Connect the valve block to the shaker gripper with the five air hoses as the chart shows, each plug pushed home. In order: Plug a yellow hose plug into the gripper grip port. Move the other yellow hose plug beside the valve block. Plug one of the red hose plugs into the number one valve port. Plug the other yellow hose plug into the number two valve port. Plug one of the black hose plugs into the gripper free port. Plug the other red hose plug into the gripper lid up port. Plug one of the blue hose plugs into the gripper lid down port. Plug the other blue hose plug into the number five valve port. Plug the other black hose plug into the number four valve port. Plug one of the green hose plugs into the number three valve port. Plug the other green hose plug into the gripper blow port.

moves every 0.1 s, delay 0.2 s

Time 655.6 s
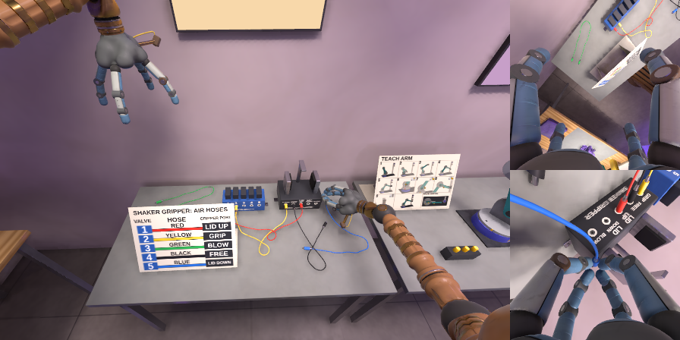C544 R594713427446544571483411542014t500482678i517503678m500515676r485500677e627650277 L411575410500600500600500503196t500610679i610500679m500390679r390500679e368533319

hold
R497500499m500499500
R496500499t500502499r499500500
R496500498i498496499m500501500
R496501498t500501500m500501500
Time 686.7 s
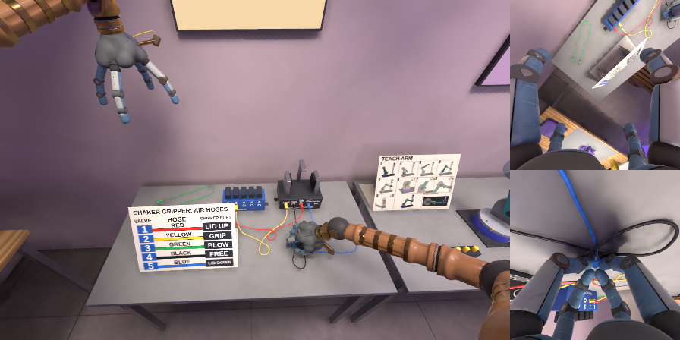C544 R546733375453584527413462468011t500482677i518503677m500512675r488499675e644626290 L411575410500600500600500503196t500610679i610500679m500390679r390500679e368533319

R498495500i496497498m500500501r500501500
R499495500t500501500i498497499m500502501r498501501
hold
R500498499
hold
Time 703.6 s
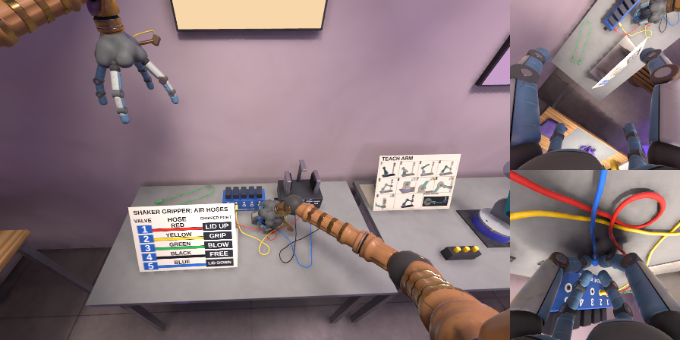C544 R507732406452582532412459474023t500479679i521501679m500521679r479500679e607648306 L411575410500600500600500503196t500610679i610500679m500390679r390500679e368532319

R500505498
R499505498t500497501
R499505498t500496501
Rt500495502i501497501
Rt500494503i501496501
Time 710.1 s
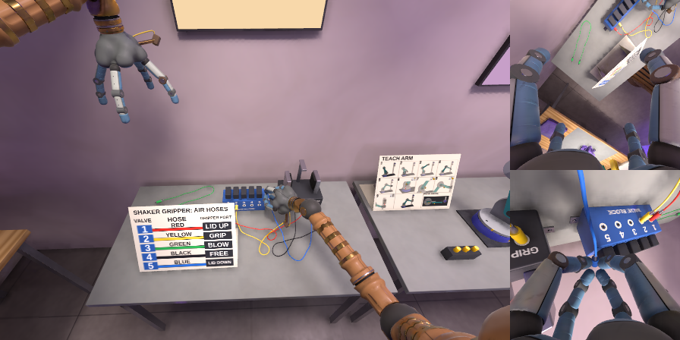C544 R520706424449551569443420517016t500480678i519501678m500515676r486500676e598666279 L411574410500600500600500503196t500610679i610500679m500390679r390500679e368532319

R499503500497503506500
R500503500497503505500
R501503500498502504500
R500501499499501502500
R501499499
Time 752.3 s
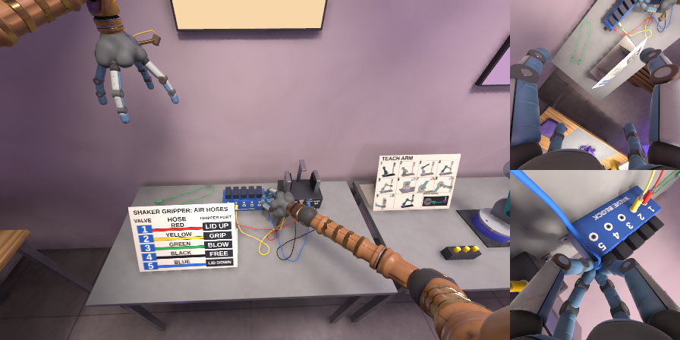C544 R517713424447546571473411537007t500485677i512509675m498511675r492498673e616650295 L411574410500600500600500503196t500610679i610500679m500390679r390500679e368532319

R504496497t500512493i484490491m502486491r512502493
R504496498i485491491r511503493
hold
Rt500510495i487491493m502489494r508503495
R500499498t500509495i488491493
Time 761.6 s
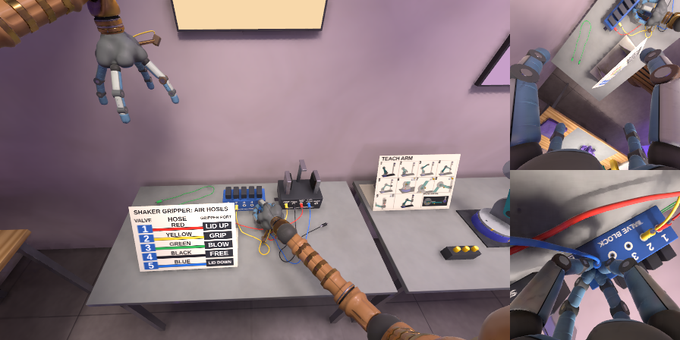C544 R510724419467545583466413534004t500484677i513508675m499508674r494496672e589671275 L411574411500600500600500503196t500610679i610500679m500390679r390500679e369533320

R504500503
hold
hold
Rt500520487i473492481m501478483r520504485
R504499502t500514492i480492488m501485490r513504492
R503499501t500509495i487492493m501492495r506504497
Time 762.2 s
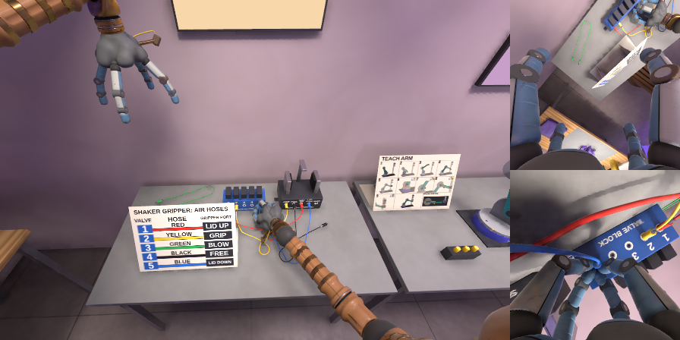C544 R510724419467544584466412533004t500484677i513508675m499508674r494496672e585673272 L411574411500600500600500503196t500610679i610500679m500390679r390500679e369532320

R503498501t500507497i491492496m501496498r502504499
R503498500t500505497i494492497m501499499r500504500
R502498500t500504498i496493498m501501500r498504501
Rt500503498i497493499m501502501r497504502
Rt500502499i498493499m501503502r496504502
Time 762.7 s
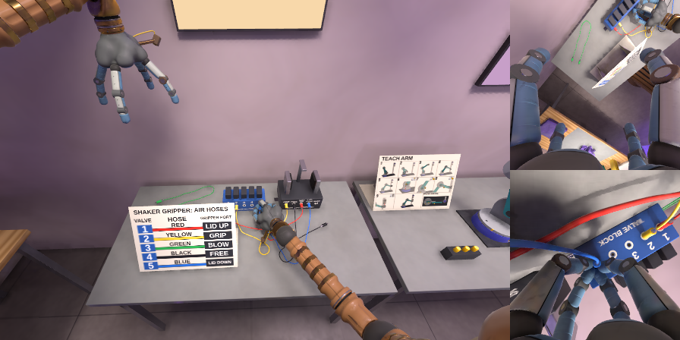C544 R510724418468544584466412533007t500483678i514507677m499509674r492496674e585673271 L411574411500600500600500503196t500610679i610500679m500390679r390500679e369532320

Ri499494500m501504503r496503502
Rt500502499i499494500
Ri499494500r496503502
Rt500501499i499494500m500505503
Ri500494500
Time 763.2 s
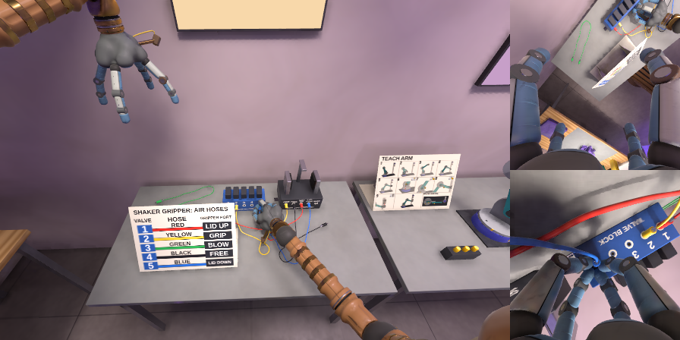C544 R510723418468543584467412533008t500482679i516506677m500510675r489497675e585673270 L411574411500600500600500503196t500610679i610500679m500390679r390500679e369532320

R502500499
R502500498t500501500m500506503r495503503
R501500498
R501500498
R501500498
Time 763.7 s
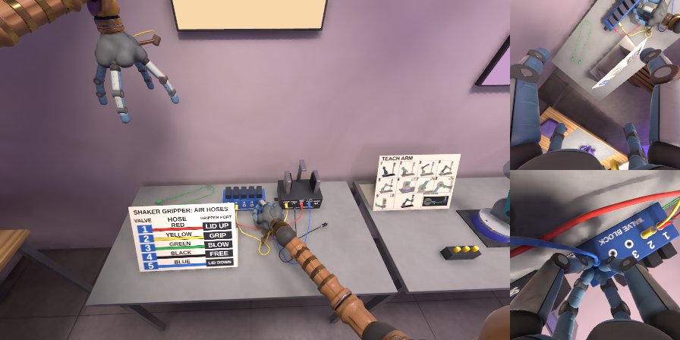C544 R510723418468543584467412533010t500481679i516505678m500511675r488497676e585673270 L411574411500600500600500503196t500610679i610500679m500390679r390500679e369532319

R502500497i500495500
hold
R501500498
hold
R501500498
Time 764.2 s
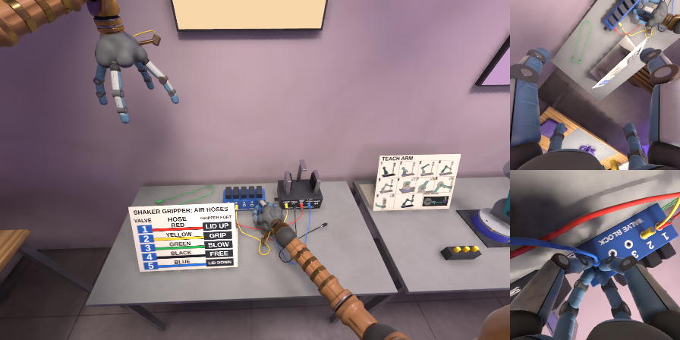C544 R510723417468543584467412533013t500481679i517505678m500514677r486499677e585673269 L411574411500600500600500503196t500610679i610500679m500390679r390500679e369532319

R501500497
R501500497
R501500497
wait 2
R501500498
hold
R501500499
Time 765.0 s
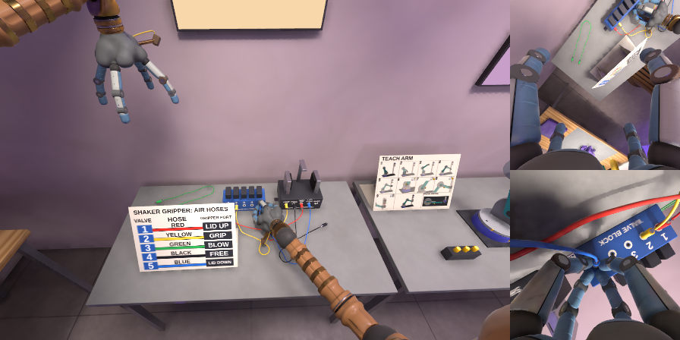C544 R510724417468543584467412533015t500481679i517505678m500515677r485500678e585673268 L411574411500600500600500503196t500610679i610500679m500390679r390500679e369532319

hold
R501501498m500501501
R500501499
R500501499
R501499499
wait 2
R501500498
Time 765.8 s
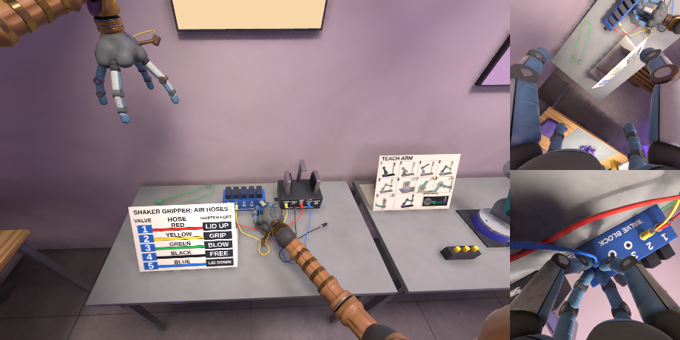C544 R510724417468543584467412533015t500481679i517505678m500515678r485499678e584673269 L411574411500600500600500503196t500610679i610500679m500390679r390500679e369532319

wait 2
R501500498501501500500i500496500
R501500498502501500500t500500499m500502500r498500500
R501500497503501500500t500499500i502496501m500503501r497500501
R501499497503502500500t500499500i503496501m500504501r495500501
R501499498502502500500t500499500i503496501
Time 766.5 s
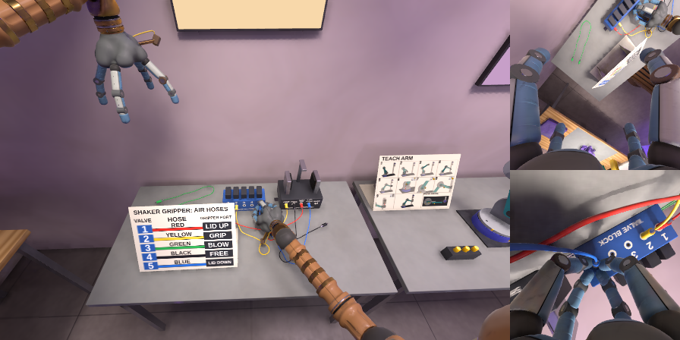C544 R510724417469542585467411532015t500481679i517505678m500516678r484500678e583674267 L411574411500600500600500503196t500610679i610500679m500390679r390500679e369532319

R502499498502501500500t500499500i503495501
R502499498502501500500i502495500m500502500r498501501
Ri501495500r498501501
Ri500495499r498501501
R502499499
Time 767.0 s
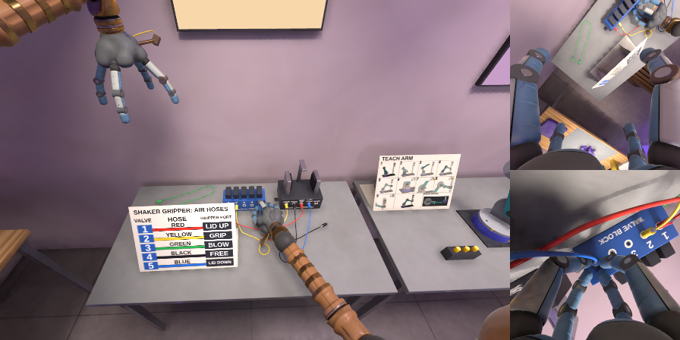C544 R510723416471538588467410529021t500479679i521502679m500519679r481499678e577676263 L411574411500600500600500503196t500610679i610500679m500390679r390500679e369532319

hold
Ri498496499r497501501
Ri499498500m500498501r501501501
R502500499i499500500m500496501r503500501
Rt500502499i496500498m500499499r501500499
R501500500t500507497i490500495m499493495r506500496
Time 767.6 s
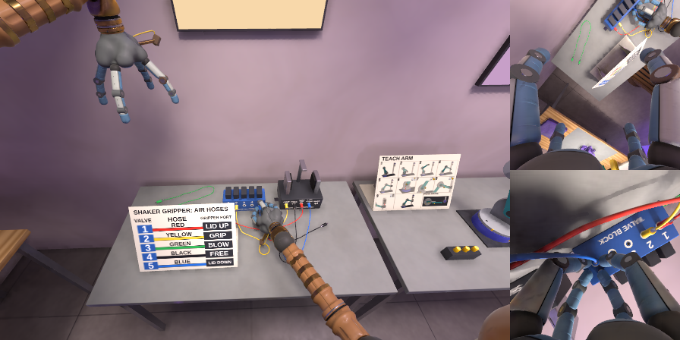C544 R510723417471538588468410529021t500479679i523500679m500520679r481500678e577676263 L411574411500600500600500503196t500610679i610500679m500390679r390500679e369532319

Rt500511494i483499491m500488491r512500492
R501500499t500511494i482499490m500487492r513500492
R501499499i484496492m500491495
R501499499m498494497
Ri486493493r506502497
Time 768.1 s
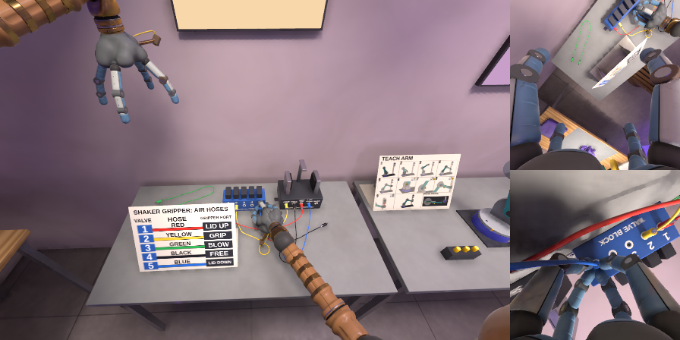C544 R510724417471539588467410529006t500484677i519504677m502509673r491498673e577676263 L411574411500600500600500503196t500610679i610500679m500390679r390500679e369532319

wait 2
Rt500514492i477492486m498487491r514502491
Rt500518489i471492481m498481487r520502486
R502499500t500519488i471492480m498481486r520502485
R502499501i471492481m497481486
Ri471491481
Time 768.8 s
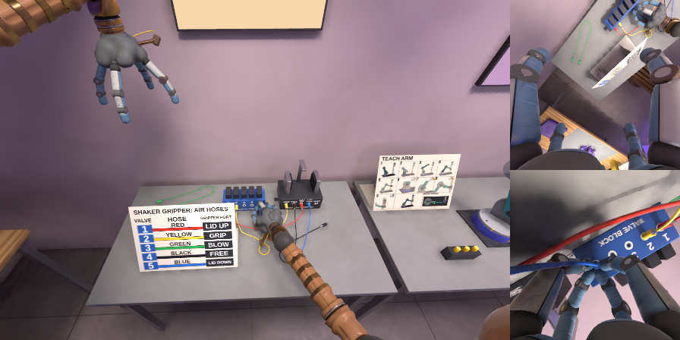C544 R510724417471539588467410529004t500484677i518505677m503508672r493497672e576676263 L411574411500600500600500503196t500610679i610500679m500390679r390500679e369532319

R502500502
R502500502
R503499502
Ri472490481
hold
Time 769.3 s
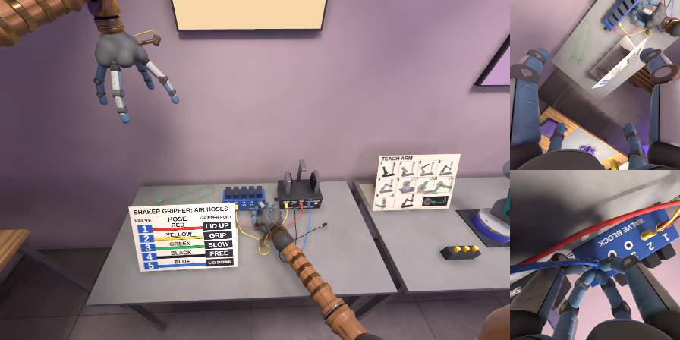C544 R510724418471538588467410529004t500484677i517505676m503507672r493497672e576676264 L411574411500600500600500503196t500610679i610500679m500390679r390500679e369532320

R503500502
hold
hold
Ri472489481
hold
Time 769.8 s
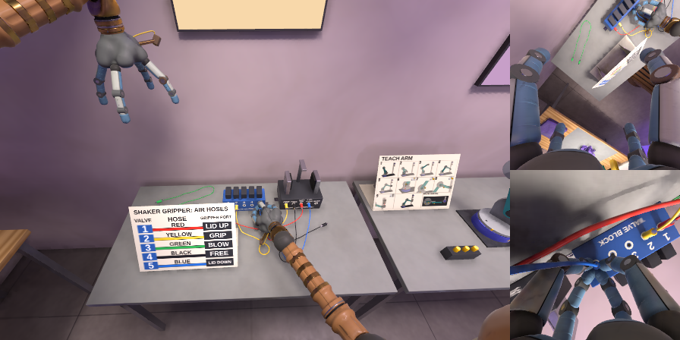C544 R510724418471538588467410529004t500484677i517505676m503507672r493497672e577676265 L411574411500600500600500503196t500610679i610500679m500390679r390500679e369533320

Rt500521486i471489479m497480485r520503484
R502499502i470488479m497479485
R502499503
R503499503
R502500503
R502499503
hold
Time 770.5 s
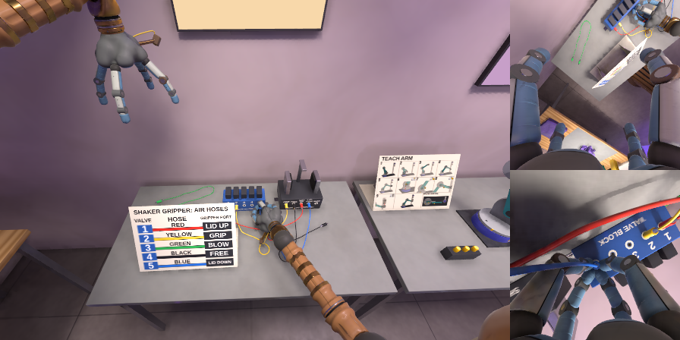C544 R510724418471539588467410529004t500484677i517504676m503507672r494497672e577675265 L411574411500600500600500503196t500610679i610500679m500390679r390500679e369532320

hold
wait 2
R502499501t500522486i471487480
R502499500
R502499499
R502499498
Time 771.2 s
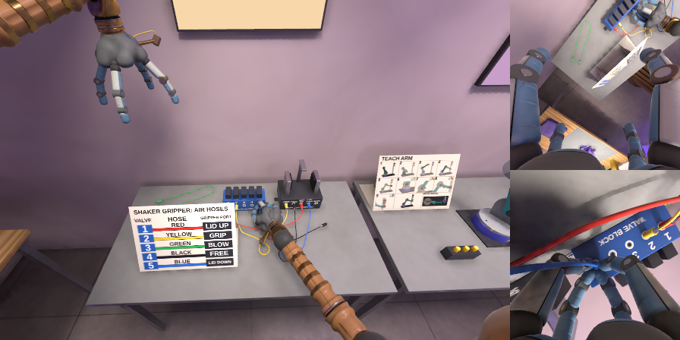C544 R510724419471539588467410529003t500484677i517504676m503507672r494497672e577675266 L411574411500600500600500503196t500610679i610500679m500390679r390500679e369533320

R502499497
R502499496
Rt500520487i474486482m497482487r518503487
Rt500521486i472486481m497481486r519503486
Rt500522485i471486479m497479484r520503484
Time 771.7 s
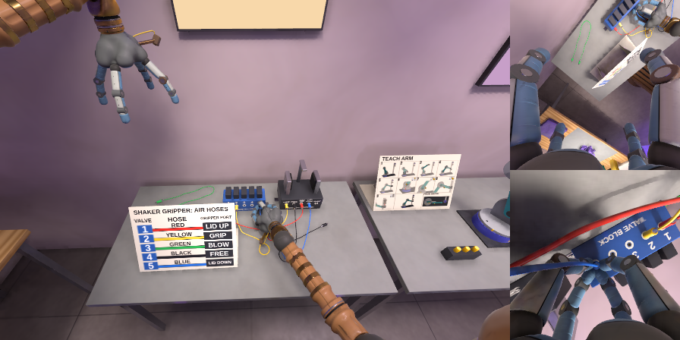C544 R510724417471538588467410529004t500484677i517504676m503507672r494497672e576676264 L412575411500600500600500503196t500610679i610500679m500390679r390500679e369532319

Ri471485480
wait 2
R502499496t500512493i484496491m498489493r511502493
Rt500501500i499500500m500499500r501500500
R503499495t500499500i501500500m500501500r499500500
R503497493t500499499r499500499
R503496492t500500499
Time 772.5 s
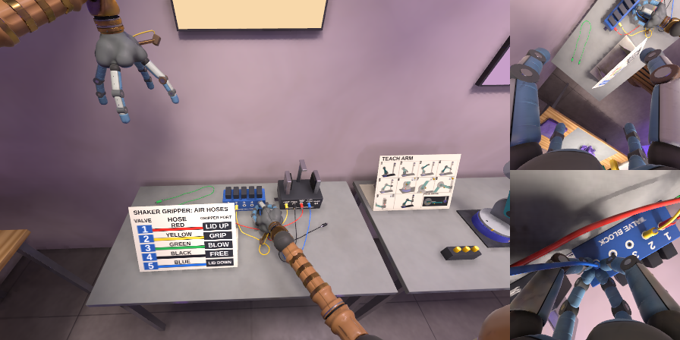C544 R510724417471538588467410529006t500483678i519506678m504508673r492497673e576676263 L412574410500600500600500503196t500610679i610500679m500390679r390500679e369532319

R503496493i499498499
R503496494
R503496494
R503495494t500499500i500498500m498505502r495501502
R503495495t500498501i502497501m497509504r492502504
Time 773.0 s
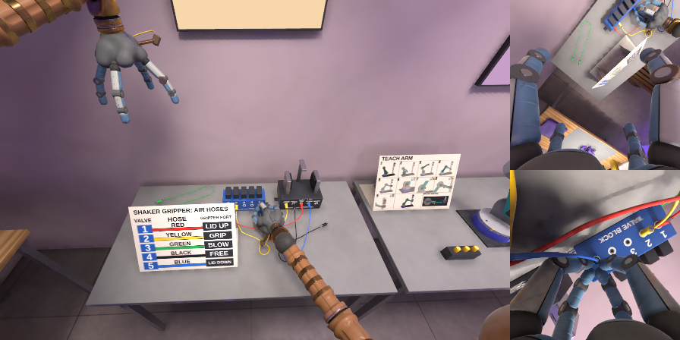C544 R511722415471538588467410529007t500482677i519504677m504508672r491496672e578676261 L411574411500600500600500503196t500610679i610500679m500390679r390500679e369532319

R504495495t500498501m497510505r490503505
R503495495t500498501i503498501m498508504r492502504
R503495495t500498501i502499501m499505503
R503496495i501499501r497501502
R503495496m500502501
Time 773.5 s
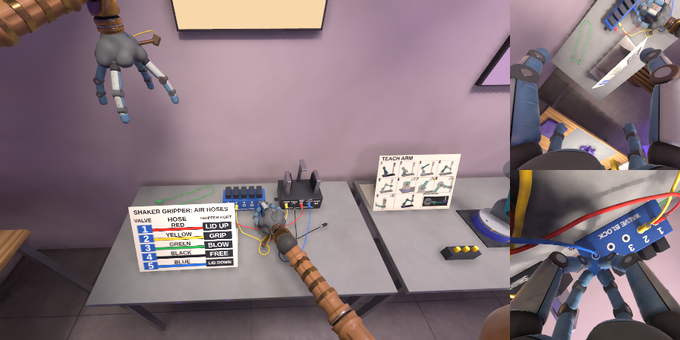C544 R512720413471538588467410529020t500479678i521501678m500519677r481499677e580676259 L411574411500600500600500503196t500610679i610500679m500390679r390500679e369532319

R503495496
R504495495
R504495495
R503495495
R503496496
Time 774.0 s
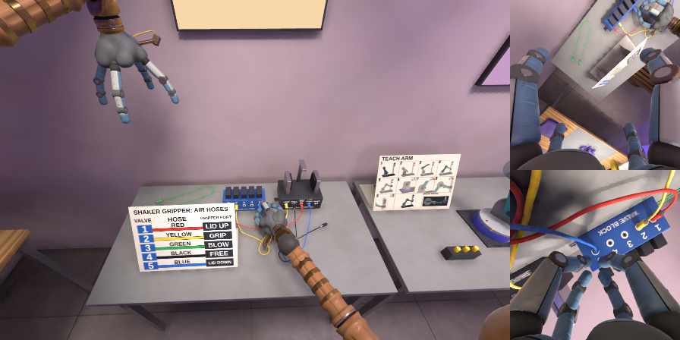C544 R514718411471538588467410529024t500478679i522500679m500521679r478500679e583675258 L411574411500600500600500503196t500610679i610500679m500390679r390500679e369532319

R503496495
R504495495
R504495496
R503496495
R503496495
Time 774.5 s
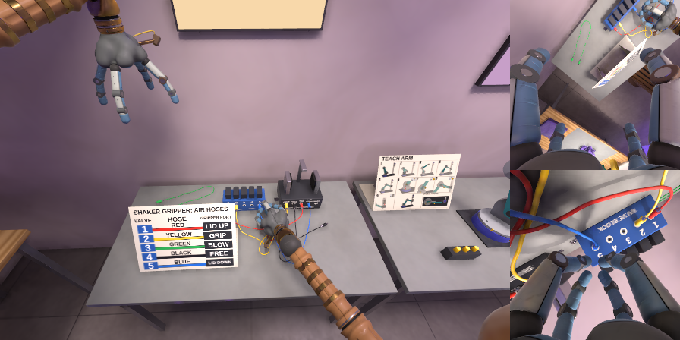C544 R515716409471538588467410529024t500478679i522500679m500522679r478500679e587675257 L411574411500600500600500503196t500610679i610500679m500390679r390500679e369532319

R503496495
R502497496
hold
R501499499
hold
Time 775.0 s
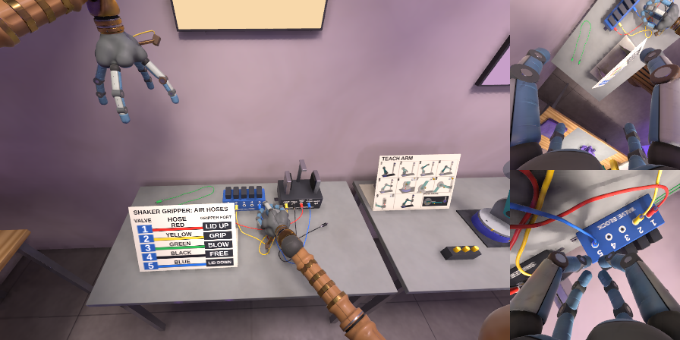C544 R516714407471538588467410529024t500478679i522500679m500522679r478500679e589674256 L411574411500600500600500503196t500610679i610500679m500390679r390500679e369532319

Rt500501500
R505497498498501498500
R510493496496501496500
R515489494493502493500
R521487492490503490500e513495511
R524488492488504489500
R525489493488504489500
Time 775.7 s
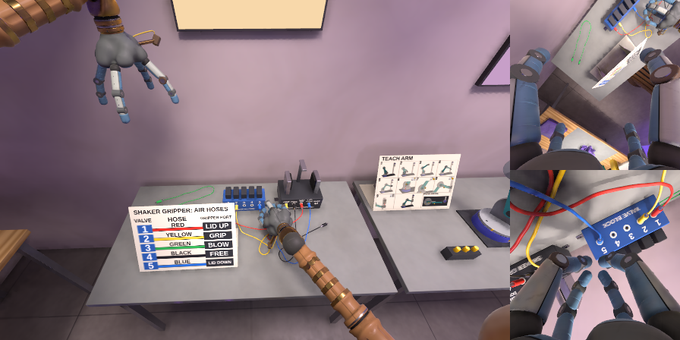C544 R520712406476545586463414535023t500479679i522500679m500522679r478500679e594673258 L411574411500600500600500503196t500610679i610500679m500390679r390500679e369532319

R525492494489506490500
R527495494490509492500
R529497493491511493500
R530498493492513494500
R532500494493515495500
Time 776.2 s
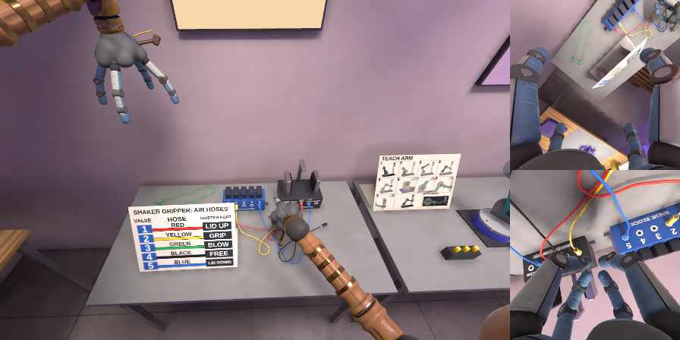C544 R534708402494565575453432556023t500479679i522500679m500522679r478500679e597671263 L411574411500600500600500503196t500610679i610500679m500390679r390500679e369532319

R533501495493515495500
R533502495493515495500
R533501495493515495500
R532500496493515495500
R532500496493516495500
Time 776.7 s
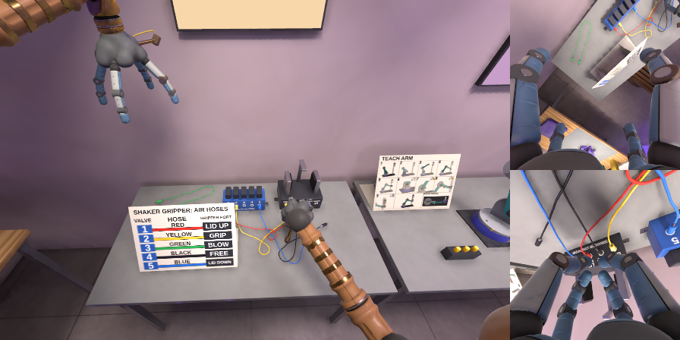C544 R552708399519575564464445575023t500479679i522500679m500522679r478500679e589673264 L411574411500600500600500503196t500610679i610500679m500390679r390500679e369532319

R534502497494516496500e505493522
R535504499496516498500
R537509500498516500500
R537513499499516501500
R535516500499517501500e507494515
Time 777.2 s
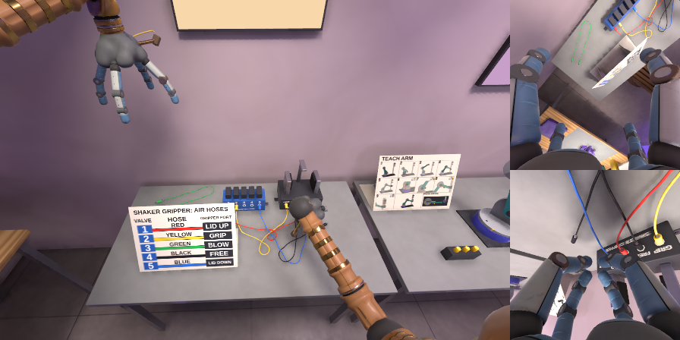C544 R571709398540579546485456589023t500479679i522500679m500522679r478500679e588671272 L411575411500600500600500503196t500610679i610500679m500390679r390500679e369532319

R530519501498516502500
R524523502499515502500
R519526502499513501500
R511524501500509500500
R505520501500505500500
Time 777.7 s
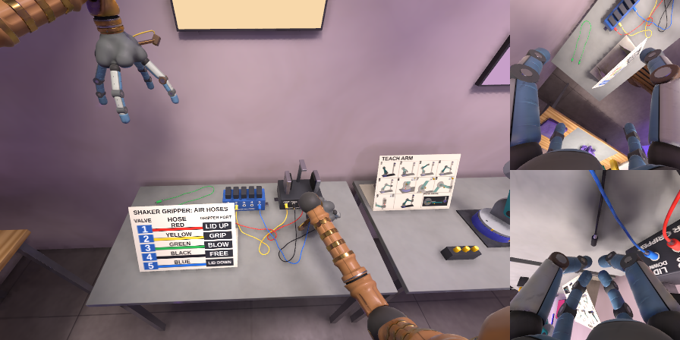C544 R590721398550582528516459590023t500479679i522500679m500522679r478500679e590668280 L411574410500600500600500503196t500610679i610500679m500390679r390500679e368532319

R502512500
hold
hold
hold
hold
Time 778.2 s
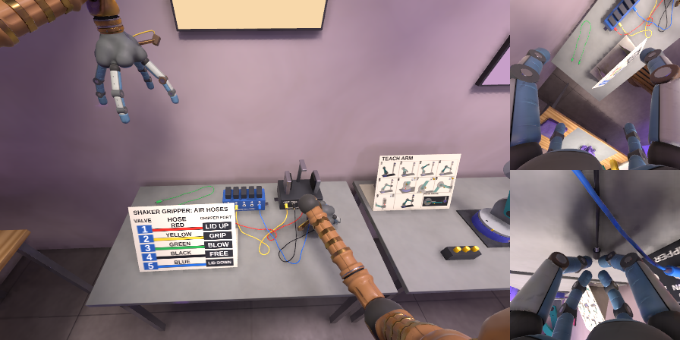C544 R592729399552582524522459589023t500479679i522500679m500522679r478500679e589668282 L411574410500600500600500503196t500610679i610500679m500390679r390500679e368532319

hold
hold
R500500498
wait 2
R500500500
R499502501
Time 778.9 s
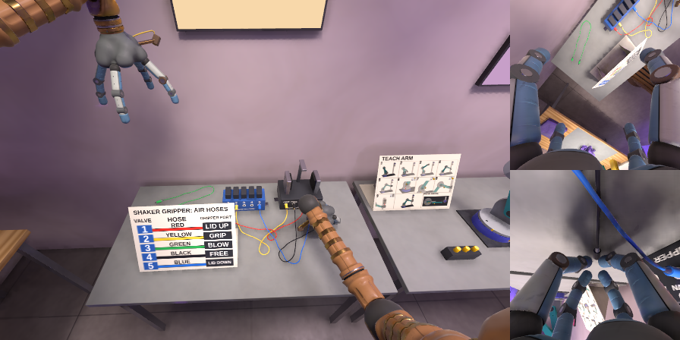C544 R592729399552582524522459589023t500479679i522500679m500522679r478500679e589668282 L411574410500600500600500503196t500610679i610500679m500390679r390500679e368532319

R498502502
R498501502
hold
hold
hold
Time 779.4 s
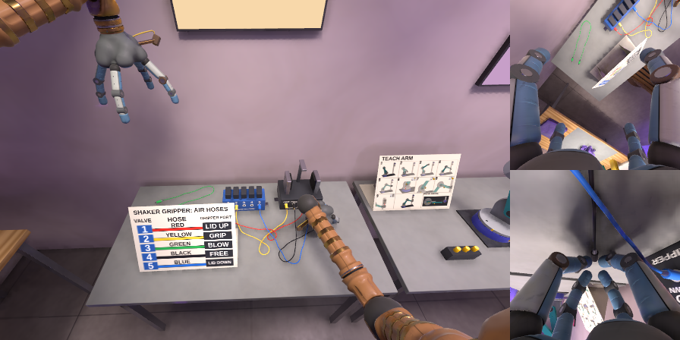C544 R591730400552582524522459589023t500479679i522500679m500522679r478500679e589668283 L411574410500600500600500503196t500610679i610500679m500390679r390500679e368532319

R501501498
R501503498
R501504498e503497505
R501504499
R501503499
R501503499
